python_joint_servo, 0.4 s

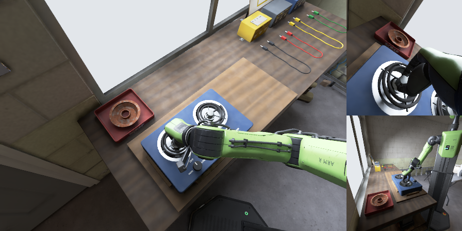R joints -8 27 127 -91 47, 407 -312 108, -1 -1 -100, 80 -60 0, 9, tips 16 31 124, 16 64 125, 7 45 63, -10 43 56. Torso joints 790. Base. Camera 357 -104 696, 12 -46 -88, -97 -23 -2
arm.servo_j([-0.146, 0.477, 2.214, -1.586, 0.824])
arm.gripper.move(0.009)
arm.move_thumb(0.016, 0.031, 0.124)
arm.move_index(0.016, 0.064, 0.125)
arm.move_middle(0.007, 0.045, 0.063)
arm.move_ring(-0.010, 0.043, 0.056)
torso.move(0.790)
base.move(0.000, 0.000, 0.000)

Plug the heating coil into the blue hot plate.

arm.servo_j([-0.144, 0.479, 2.222, -1.596, 0.824])
arm.gripper.move(0.000)
arm.move_thumb(0.019, 0.057, 0.114)
arm.move_index(0.020, 0.038, 0.114)
arm.move_middle(0.006, 0.045, 0.063)
arm.move_ring(-0.010, 0.042, 0.056)
torso.move(0.780)
